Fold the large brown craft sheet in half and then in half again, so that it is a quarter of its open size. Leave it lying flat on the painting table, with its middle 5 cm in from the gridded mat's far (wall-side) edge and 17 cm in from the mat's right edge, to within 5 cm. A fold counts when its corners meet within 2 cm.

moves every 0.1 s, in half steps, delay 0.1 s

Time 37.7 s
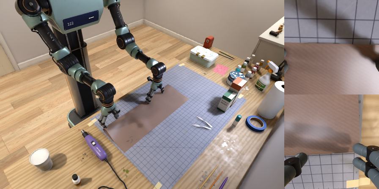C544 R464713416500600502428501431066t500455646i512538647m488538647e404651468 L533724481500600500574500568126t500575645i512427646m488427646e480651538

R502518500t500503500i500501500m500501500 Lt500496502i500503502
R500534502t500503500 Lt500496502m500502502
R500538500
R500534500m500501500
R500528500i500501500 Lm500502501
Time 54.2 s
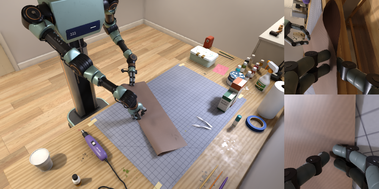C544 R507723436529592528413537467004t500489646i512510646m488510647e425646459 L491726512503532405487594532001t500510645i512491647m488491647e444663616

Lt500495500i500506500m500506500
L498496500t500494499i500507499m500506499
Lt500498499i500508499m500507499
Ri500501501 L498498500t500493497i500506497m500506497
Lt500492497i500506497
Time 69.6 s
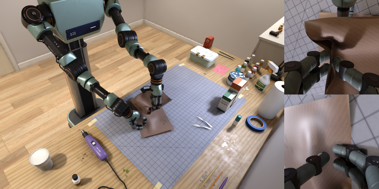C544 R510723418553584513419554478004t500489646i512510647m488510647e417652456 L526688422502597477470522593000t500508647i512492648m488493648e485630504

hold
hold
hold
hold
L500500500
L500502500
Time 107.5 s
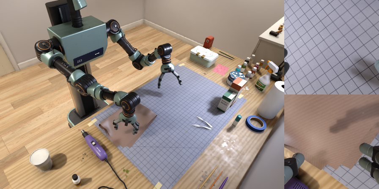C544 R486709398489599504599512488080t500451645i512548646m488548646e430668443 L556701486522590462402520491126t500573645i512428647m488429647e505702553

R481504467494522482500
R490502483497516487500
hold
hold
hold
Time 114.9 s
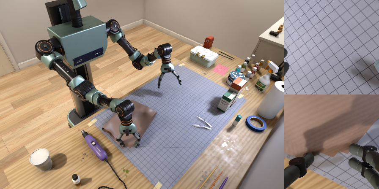C544 R492723385509596474600492505050t500466645i512533646m488533646e426683448 L556701486522590462402520491126t500573645i512428647m488429647e505702553

Rt500496502
R496508501
hold
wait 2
R496510501500500500500
R496510501501500502500
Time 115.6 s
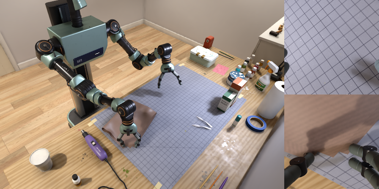C544 R493723385507596474600494505050t500466646i512533646m488533646e427682448 L556701486522590462402520491126t500573645i512428647m488429647e505702553

hold
hold
hold
R496508501500500500500t500490500i500507500m500506500
R496506501501500506500t500479499i500517500m500515500
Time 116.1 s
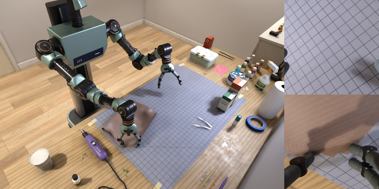C544 R493724385505597475600496505050t500466646i512533646m488533646e427681448 L556701486522590462402520491126t500573645i512428647m488429647e505702553

R496504501499498512500t500475499i500521500m500515500
R496502501499498512500t500485499i500523500
R496504501499496512500t500499500i500521500
R494506501500496508500t500506500i500518499
R492506500501496504500i500515499
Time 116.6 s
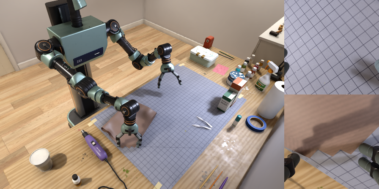C544 R492723385497596474600505507085t500446645i512548646m488548646e429676447 L556701486522590462402520491126t500573645i512428647m488429647e505702553

R490508500501496502500
R490506500500496502500
R489506501500496500500i500507500
R489506501500496498500i500505500
R489506501500496498500i500502501
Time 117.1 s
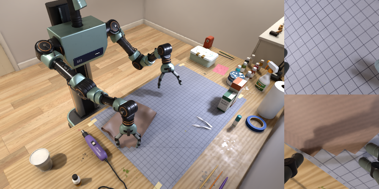C544 R490723384499597474599504510085t500450645i512557645m488548646e428679447 L556701486522590462402520491126t500573645i512428647m488429647e505702553

R491506502501498496500i500499501
R493508502501498496500i500496501
R493508502501498494500i500493501
R495506503501500496500i500491501
R495506503500500498500i500489502
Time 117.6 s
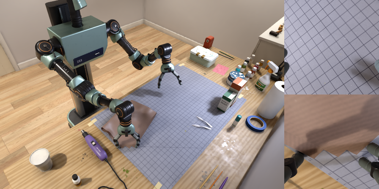C544 R489724384505597475599498512086t500450645i512558646m488548646e425683448 L556701486522590462402520491126t500573645i512428647m488429647e505702553

Ri500497501m500499500
Rt500502501i500497501m500497501
R494506501m500498500
Rm500498500
R496506501t500502500m500498500
R498506501500500500500m500498500
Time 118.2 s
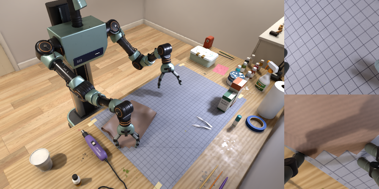C544 R489724384506597475599497512082t500451646i512555647m488545647e425684448 L556701486522590462402520491126t500573645i512428647m488429647e505702553

R501506502500502500500i500496500
R503504503
R503504503500502500500
R503504503500502500500t500503500i500497501m500498500
R503506503500504500500
R503504503t500504500m500498500
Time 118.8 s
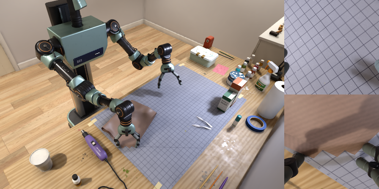C544 R490724385506597474599497510080t500451645i512552646m488544647e426683448 L556701486522590462402520491126t500573645i512428647m488429647e505702553

R503506503500504500500i500499500m500498500
R503506503502504500500t500503500m500498500
R503504503502504500500t500503500i500499500m500498500
R503504503500504500500t500504500m500497500
R505504503500504500500t500505500i500499500m500497500
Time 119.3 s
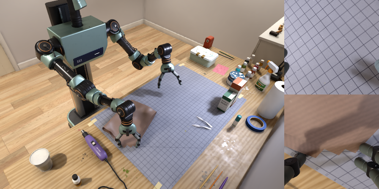C544 R491724385505597475600496507074t500454645i512547647m488541647e426682448 L556701486522590462402520491126t500573645i512428647m488429647e505702553

R505504503500504498500i500499500m500497500
R505504503500506498500t500505500i500499500m500497500
R505504505500506498500i500499500m500497500
R505504505500506498500
R505504505500506498500t500505500i500499500m500498500
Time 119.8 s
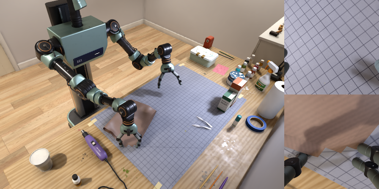C544 R493724385505597474600496503068t500456645i512545646m488537647e427680448 L556701486522590462402520491126t500573645i512428647m488429647e505702553

R507504506500506498500t500505500i500498500m500498500
R505504505501506496500t500505500
R505504503501508496500t500505500m500498500
R503504503501510496500t500505500i500499500
R505504505501510496500t500506500i500499500
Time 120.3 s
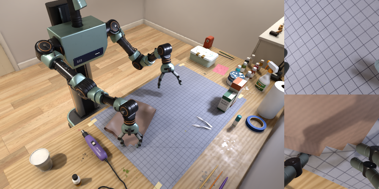C544 R494724385504597474600495497065t500457645i512543646m488535647e428679448 L556701486522590462402520491126t500573645i512428647m488429647e505702553

R498498500500496500500i500498500m500498499
hold
R494500499t500504500i500498500m500498500
Rt500503500i500497500m500498500
Rt500503500m500498500
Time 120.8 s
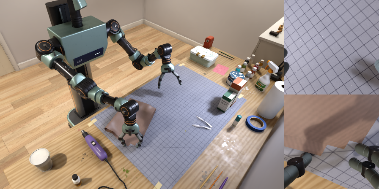C544 R495724385504597474600495497057t500463645i512541646m488533646e429678448 L556701486522590462402520491126t500573645i512428647m488429647e505702553

Rt500503500i500497500m500497500
R500500502t500503500
R501502504500502498500t500504500i500498500m500498500
R503504505499504496500i500498500m500498500
R503504505499506496500t500504500i500498500m500498500
R505504505501508496500i500498500
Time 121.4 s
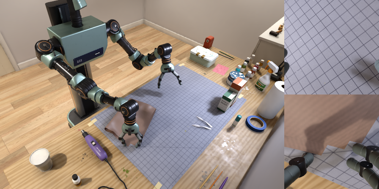C544 R495723386504596474600494496052t500465645i512538646m488529646e429679448 L556701486522590462402520491126t500573645i512428647m488429647e505702553

R505504503500512498500t500504500i500498500m500498500
R505504503500510498500t500504499i500498500
Rt500504499
R501504504t500504500i500498500m500499500
Rt500504500m500499500
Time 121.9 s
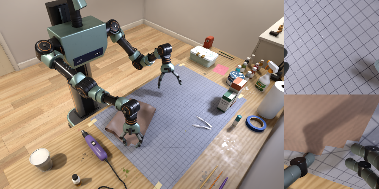C544 R496723386503596473599494489047t500467645i512535647m488527646e430677448 L556701486522590462402520491126t500573645i512428647m488429647e505702553

Rm500498500
Ri500499500
Rt500504500i500498500
Rm500499500
Rm500499500
Rt500504500m500498500
Ri500499500
Rt500504499
Rt500504499i500498500m500499500
Rt500504499m500499500
hold
Rt500503500m500499500
Rt500503500
Rt500503500i500499500
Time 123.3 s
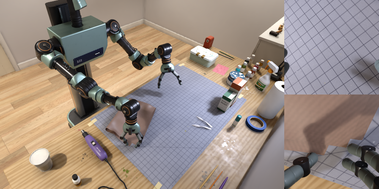C544 R496724386503596473599494489037t500472645i512530647m488522646e429677448 L556701486522590462402520491126t500573645i512428647m488429647e505702553

Rt500503500m500499500
Rt500503500
Rt500503500i500499500
Rt500503500m500499500
Rt500503500i500499500
Ri500499499m500499500
Rt500504499i500498499m500499500
hold
Ri500499500
hold
R500502502500500498500t500502500
R498500501t500506499i500497500m500497499 L497498497500502500500t500494500i500505500m500504500
R495496503t500516496i500489498m500489497 L494498482502508500500t500487500i500512500m500511500
R493490502t500526489i500480494m500480493 L490498465503512503500m500511500
R490480500500498498500t500525488i500479493m500480492 L482498446505514503500t500491499i500510499m500510499
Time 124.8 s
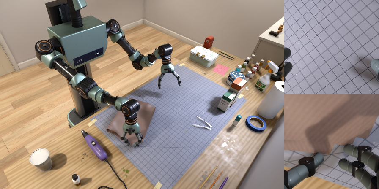C544 R495723386504596474599493489018t500484643i512522645m488515644e429678448 L555701483520590462402519495111t500565646i512436647m488436647e505702551

R487476501501494496500t500490504i500502502m500509503 L479498435504516501500t500494500i500511500m500510500
R485478501503486495500t500481509i500509505 L476500430504516499500t500495500i500511500m500511500
R485486501503486495500 L480500446504512499500t500495500i500512500m500511500
R492492500 Lt500494500i500511500m500511500
Lt500493500i500511500m500511500
